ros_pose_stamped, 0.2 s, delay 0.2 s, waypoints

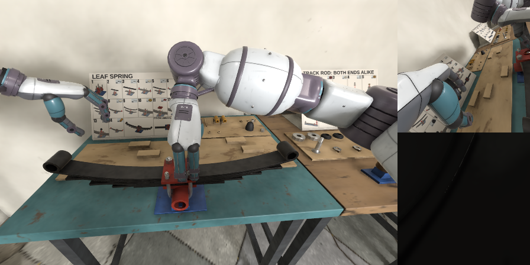R 544 -4 121, -4 0 -100, -98 18 4, 8, tips 21 42 153, 34 70 155, 9 70 155. L 718 298 169, 17 -20 -97, -63 73 -26, 57, tips 21 -19 153, 30 -97 155, 6 -96 155. Base. Head -4 31. Camera 270 -6 392, 85 -6 -52, -7 -100 0
right_pose: {position: {x: 0.5442, y: -0.0037, z: 0.1206}, orientation: {x: 0.638, y: -0.770, z: -0.014, w: 0.013}}
right_gripper: {position: 0.0082}
right_thumb: {thumb_x: 0.0209, thumb_y: 0.0416, thumb_z: 0.1532}
right_index: {index_x: 0.0339, index_y: 0.0705, index_z: 0.1549}
right_middle: {middle_x: 0.0088, middle_y: 0.0699, middle_z: 0.1550}
left_pose: {position: {x: 0.7181, y: 0.2981, z: 0.1694}, orientation: {x: -0.345, y: 0.929, z: -0.124, w: 0.046}}
left_gripper: {position: 0.0570}
left_thumb: {thumb_x: 0.0213, thumb_y: -0.0190, thumb_z: 0.1529}
left_index: {index_x: 0.0299, index_y: -0.0967, index_z: 0.1548}
left_middle: {middle_x: 0.0058, middle_y: -0.0961, middle_z: 0.1547}
base: {forward: 0.0000, left: 0.0000, turn_left: 0.000}
head: {pan: -0.070, tilt: 0.542}

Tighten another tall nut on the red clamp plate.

right_pose: {position: {x: 0.5435, y: -0.0039, z: 0.1166}, orientation: {x: 0.633, y: -0.773, z: -0.021, w: 0.017}}
right_gripper: {position: 0.0000}
right_thumb: {thumb_x: 0.0209, thumb_y: 0.0485, thumb_z: 0.1536}
right_index: {index_x: 0.0339, index_y: 0.0645, index_z: 0.1549}
right_middle: {middle_x: 0.0087, middle_y: 0.0661, middle_z: 0.1545}
left_pose: {position: {x: 0.7183, y: 0.2979, z: 0.1699}, orientation: {x: -0.345, y: 0.929, z: -0.124, w: 0.046}}
left_gripper: {position: 0.0567}
left_thumb: {thumb_x: 0.0213, thumb_y: -0.0193, thumb_z: 0.1528}
left_index: {index_x: 0.0298, index_y: -0.0976, index_z: 0.1545}
left_middle: {middle_x: 0.0058, middle_y: -0.0960, middle_z: 0.1547}
base: {forward: -0.0001, left: 0.0000, turn_left: 0.000}
